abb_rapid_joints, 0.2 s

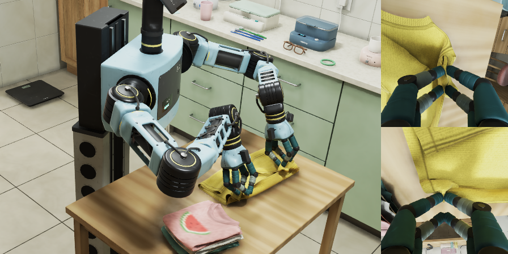R joints 78 42 -88 133 54 -102 26, 404 -133 851, 41 -17 -90, 46 89 4, 0, tips 18 -8 129, 19 7 129, -19 4 128, -19 -5 128. L joints 74 32 -77 111 -120 89 56, 485 54 863, 34 -8 -94, 88 -31 35, 0, tips 19 9 129, 19 -6 128, -19 -7 129, -19 7 129. Torso joints 605. Base. Camera 612 -1409 1766, -25 84 -49, 94 32 7
T_ROB_R: MoveAbsJ [77.8,42.2,-88.3,133.3,54.4,-101.6,26.0], vmax, fine, tool0;
T_ROB_R: g_MoveTo 0.0;
T_ROB_R: Set_thumb [18.3,-8.4,129.2];
T_ROB_R: Set_index [18.6,6.8,129.0];
T_ROB_R: Set_middle [-18.6,4.3,128.3];
T_ROB_R: Set_ring [-18.6,-5.1,128.3];
T_ROB_L: MoveAbsJ [74.1,32.2,-77.3,110.8,-119.5,88.8,56.1], vmax, fine, tool0;
T_ROB_L: g_MoveTo 0.0;
T_ROB_L: Set_thumb [18.9,8.6,128.9];
T_ROB_L: Set_index [18.6,-5.7,128.1];
T_ROB_L: Set_middle [-18.6,-7.4,128.5];
T_ROB_L: Set_ring [-18.6,7.5,128.8];
Set_torso [604.7];
Set_base [0.0,0.0,0.0];

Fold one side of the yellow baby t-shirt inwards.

T_ROB_R: MoveAbsJ [77.6,39.9,-91.1,135.8,49.1,-104.9,30.1], vmax, fine, tool0;
T_ROB_R: Set_thumb [18.4,16.9,113.4];
T_ROB_R: Set_index [18.6,-29.3,100.0];
T_ROB_R: Set_middle [-18.6,-28.7,100.4];
T_ROB_R: Set_ring [-18.6,28.3,101.5];
T_ROB_L: MoveAbsJ [72.4,34.5,-78.5,117.6,-126.4,89.7,67.1], vmax, fine, tool0;
T_ROB_L: Set_thumb [19.0,-15.7,113.5];
T_ROB_L: Set_index [18.6,27.7,101.3];
T_ROB_L: Set_middle [-18.6,28.3,100.6];
T_ROB_L: Set_ring [-18.6,-28.4,100.8];
Set_base [-0.1,0.1,0.0];
